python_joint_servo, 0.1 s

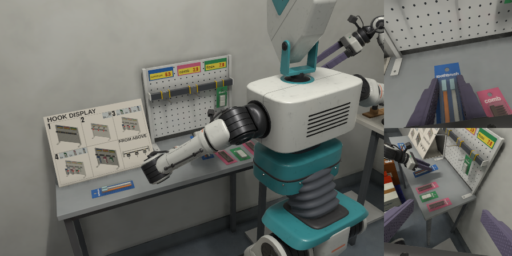R joints -37 70 95 125 -50 96 -15, 288 -336 397, 53 58 -63, 76 -65 3, 128. L joints 43 43 -73 128 0 -77 -107, 511 121 87, 82 -12 -55, -14 -99 0, 34. Torso joints 305. Base. Camera -649 733 804, 80 -40 -45, -47 -88 -6
right.servo_j([-0.647, 1.214, 1.666, 2.175, -0.866, 1.667, -0.265])
right.gripper.move(0.128)
left.servo_j([0.757, 0.756, -1.276, 2.236, 0.008, -1.339, -1.870])
left.gripper.move(0.034)
torso.move(0.305)
base.move(0.000, 0.000, 0.000)

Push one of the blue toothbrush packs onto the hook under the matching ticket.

left.servo_j([0.685, 0.829, -1.290, 2.268, -0.230, -1.258, -1.778])
left.gripper.move(0.028)
